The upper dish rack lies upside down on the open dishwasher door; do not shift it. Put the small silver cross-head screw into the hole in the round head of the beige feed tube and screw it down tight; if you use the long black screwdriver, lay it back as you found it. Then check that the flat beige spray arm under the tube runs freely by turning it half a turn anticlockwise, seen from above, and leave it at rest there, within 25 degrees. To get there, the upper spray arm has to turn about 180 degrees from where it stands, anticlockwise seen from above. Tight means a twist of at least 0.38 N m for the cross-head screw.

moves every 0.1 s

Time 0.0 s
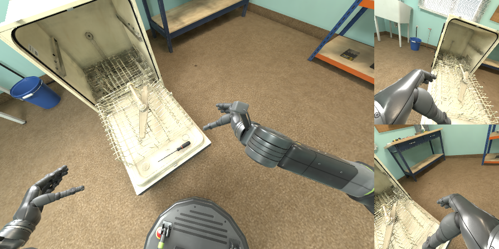C562 R514600310431564532550512586096t515488623i521606624m504606625r487607622l472604602e605585243 L386608257544561566583499445096t515512623i521394624m504394625r487393622l472396602e409552143

R500499499 L500499499
R499504499e489528491 L500503499e506510500
R499512499e467569478 L500510499499500500500e517527501
R500520499499500500500e447596470 L500516500e527541503
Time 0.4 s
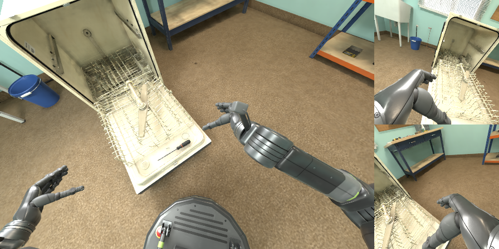C563 R513599308430565531550512586096t515488623i521606624m504606625r487607622l472604602e599593237 L385608255544562565584498445096t515512623i521394624m504394625r487393622l472396602e412553141

R502517500e435590472 L501515500e529543505
R501506500e429569475 L501508500501500500500e525536504
R501496499502501500500e445537482 Le515522502
Re472513490 L500497499
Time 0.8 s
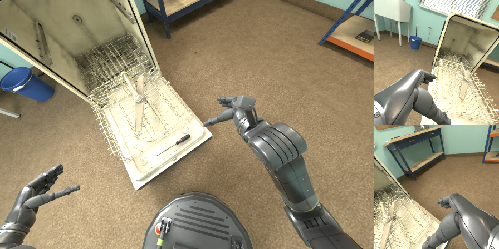C565 R512594303430564531550512586096t515488623i521606624m504606625r487607622l472604602e573613223 L385602250544562566584499446096t515512623i521394624m504394625r487393622l472396602e422559138

L500498499501500500500
R500500500
hold
hold
Li499500500m500507500r500502500
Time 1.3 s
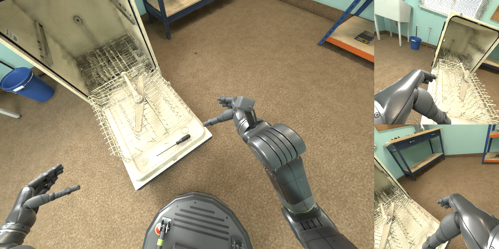C565 R512594303430565532550512586096t515488623i521606624m504606625r487607622l472604602e572614222 L385603250544561566584499445096t515512623i521394624m504394625r487393622l472396602e422560138

Li497500500m500533494r500520501l501508504
Li495500500m501555473r501551487l503537506
Li495500500m502550457r502562458l507561486
Lm502527461r502542447l506553460
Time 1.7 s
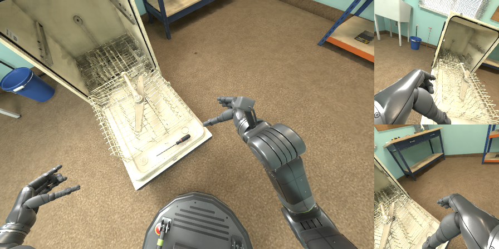C565 R512594303430564532550512586096t515488623i521606624m504606625r487607622l472604602e572614222 L385603250544561566584499445076t515512623i516395624m505448600r488446607l474435607e422560138

Lr502515463l505526456
Lm500502493r501501486l501504474
Lm500501494l500500492
Lr500500498l500500498
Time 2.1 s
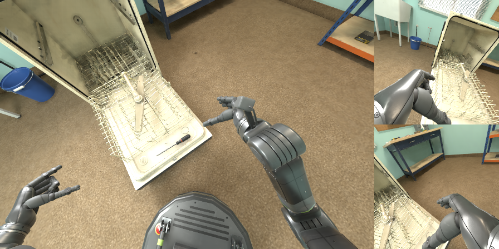C565 R512594303430564532550512586096t515488623i521606624m504606625r487607622l472604602e572614222 L385603250544561566584499446072t515512623i515395624m506456577r490460570l479461564e422560138

L501500499m500500497r500500498l500500498
L502502500r500500498
L503505502500501501500r500500498l500500498
L505508504499502501500l500500498e497507503
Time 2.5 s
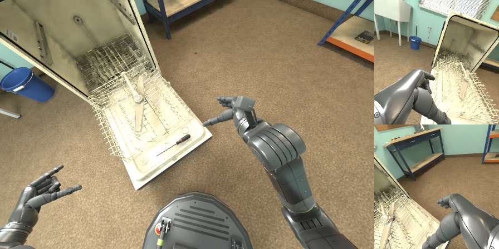C565 R512594303430564532550512586096t515488623i521606624m504606625r487607622l472604602e572614222 L385604250544561566584499445072t515512623i515395624m506456574r490460567l479461562e422561138

L508512506499503502500e498511504
L511517508499503502500e499516506
L514520511499504503500e500520507
Re499499499 L517522514499505503500e500524509
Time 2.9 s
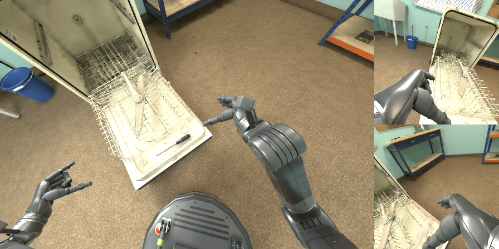C565 R512593303430564532550511586096t515488623i521606624m504606625r487607622l472604602e572613222 L389610254545563563581501441072t515512623i515395624m506456574r490460566l479461560e421566140

L521525517499506504500e500527512
L524525520499507505500
R501500499 L528526524500508507500
L532524528500509508500e502533519
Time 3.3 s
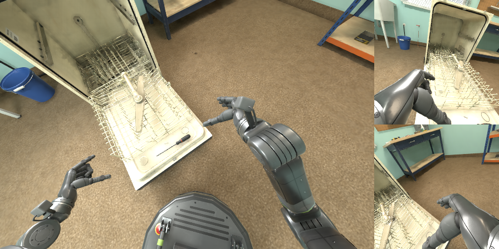C565 R512594303430564532550512586096t515488623i521606624m504606625r487607622l472604602e571614222 L399622262546567558575506434072t515512623i515395624m506456574r490460566l479461560e422579146

L535523531501510509500e501533522
L538520534501511510500e500533525
L541516537503512511500e501534528
L544511540504512513500e503534531
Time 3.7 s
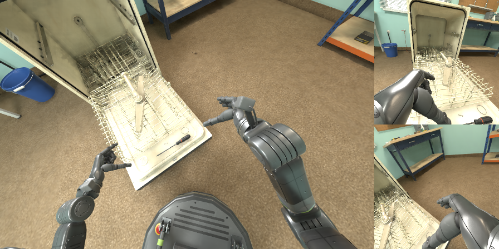C565 R512594304430564532550512586096t515488623i521606624m504606625r487607622l472604602e571614222 L415631276545572552562517423072t515512623i515395624m506456574r490460566l479461560e422593156

L545508539504513516500e502532533
L542506532502517524500e497525531
L534507521499521534500e490517527
L525506514498523541500e486512524
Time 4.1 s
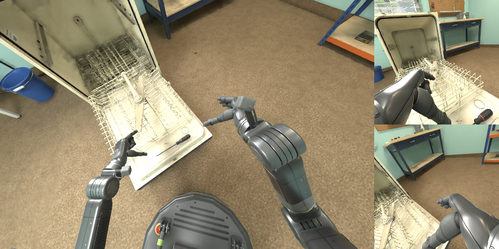C565 R512594303430564532550512586096t515488623i521606624m504606625r487607622l472604602e571614222 L430635289530584545533535412072t515512623i515395624m506456574r490460566l479461560e421603168

L516504511498521543500e486510523
L509500510499519545500e486509522
L502494509500516546500e486507521
L497488508501514545500e486506521
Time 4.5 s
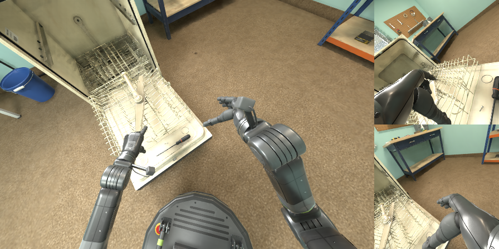C565 R512594303430564532550512586096t515488623i521606624m504606625r487607622l472604602e571614222 L433636294485590540484538409072t515512623i515395624m506456574r490460566l479461560e415607177

L500488506499507535500e491507521
L512497502496495516500e501512524
L522503498495485500500e510515527
L525503495496480493500e514515527
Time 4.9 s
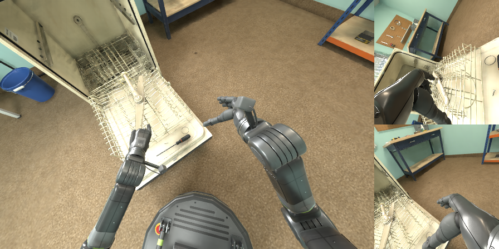C565 R512594303430564532550512586096t515488623i521606624m504606625r487607622l472604602e571614222 L436634294459584534477527406072t515512623i515395624m506456574r490460566l479461560e415611186

L523497495499479493500e514513527
L521492494502479494500e513511526
L518490494504480495500e512510524
L516487494505481495500e512509523
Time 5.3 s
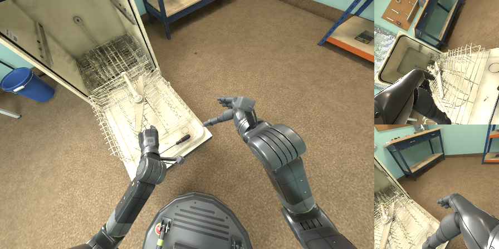C565 R512594303430564532550512586096t515488623i521606624m504606625r487607622l472604602e571614222 L444633292458588524508530405072t515512623i515395624m506456574r490460566l479461560e420616196

L513487493506483495500e511507520
L511486493507485496500e509506518
L509487494507487497500e508504516
L508488495507488497500e507503515
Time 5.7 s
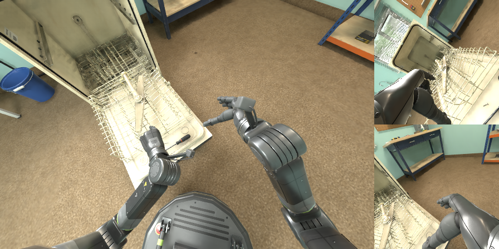C565 R512594303430564532550512586096t515488623i521606624m504606625r487607622l472604602e571614221 L449627289458588523530538412072t515512623i515395624m506456574r490460566l479461560e423618203

L506490495506491497500e506502511
L504493496504493498500e504502508
L503494497503496499500e503502506
Le502501503
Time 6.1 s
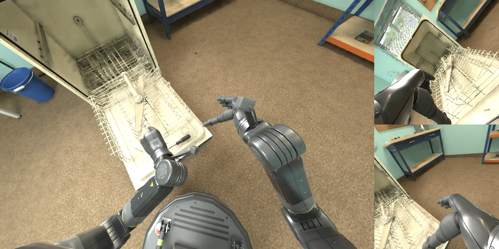C565 R512594303430564532550512586096t515488623i521606624m504606625r487607622l472604602e571614221 L451624288458587525540542419072t515512623i515395624m506456574r490460566l479461560e425619207

hold
hold
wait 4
L500498499
hold
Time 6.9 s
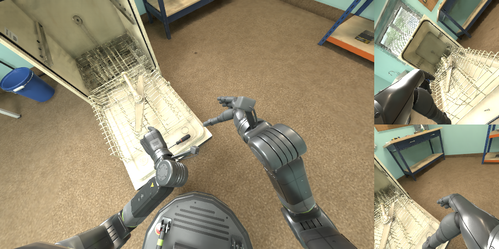C565 R512594303430564532550512586096t515488623i521606624m504606625r487607622l472604602e571614222 L451624288458587525540543419072t515512623i515395624m506456574r490460566l479461560e425619207

hold
L500499499500499500500
hold
hold
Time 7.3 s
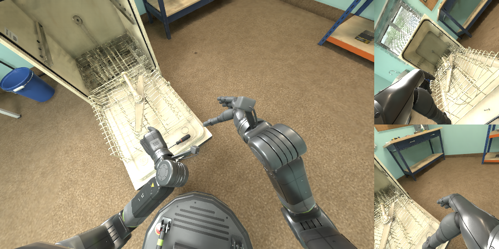C565 R512594303430564532550512586096t515488623i521606624m504606625r487607622l472604602e571614222 L451624288458587525541542419072t515512623i515395624m506456574r490460566l479461560e426619207

R519504496502498505500 L498521501497500498500t500495502i500511502
R539508492503497510500 L497542503493500496500t500490501i500516500e492497494
R551511491504496512500 L497552503491500495500t500489501i500516496e492498496
R551510492505496512500 L497549505492500495500t500489500i500512490
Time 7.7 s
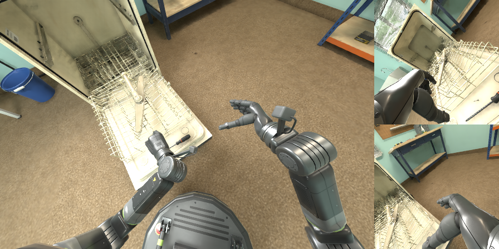C565 R527597301421554531544514589096t515488623i521606624m504606625r487607622l472604602e583613209 L450641289463591516543533416052t515502624i515413622m506456574r490460566l479461560e423618205

R550513493505496512500 L496549506493500496500t500490495i501511484
R549512493505496512500 L496547508495500497500t500489488i501510487
R547511493505496512500 L495542508t500488483i501510493
R548511493505497513500 L493539508t500490487i501510499e496500506
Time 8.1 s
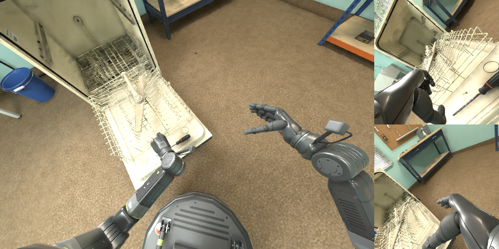C565 R546602298412538529536515592096t515488623i521606624m504606625r487607622l472604602e600605191 L448660292465593511544526414030t516486611i516427608m506456574r490460566l479461560e423618205

R549511494505497513500e526476475 L492537509t501488493i501512500
R547510496504497512500e511487483 L492537510t501489498i501511500
R530505498503498508500e501497492 L493536510t502489499i501506500
R510500498 L495533509i500503500
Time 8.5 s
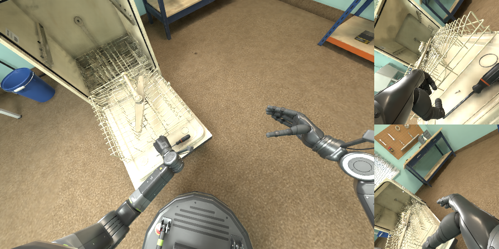C565 R562605297407524527531515594096t515488623i521606624m504606625r487607622l472604602e606598183 L445675296465593511544526414011t517473607i518438608m506457574r490460566l479461560e423619209

L497520506t501495500
L498507502t499500500i501503499l500500499
Lt500497497i502509495m500500498r500499498l500499498
Lt500499500i500501500m501500500r500499500l500500499
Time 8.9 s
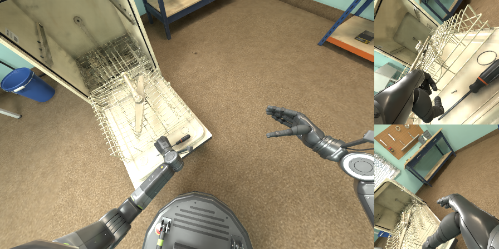C565 R562605297407524527531515594096t515488623i521606624m504606625r487607622l472604602e606599183 L445679297466593511544526414004t517469605i519443606m506456573r490460565l478461559e424619211

Lt501497499i500502499m501500500r500499500
Lt500498501i499495502m500500501r500500501
hold
R498498499 Lt500500501
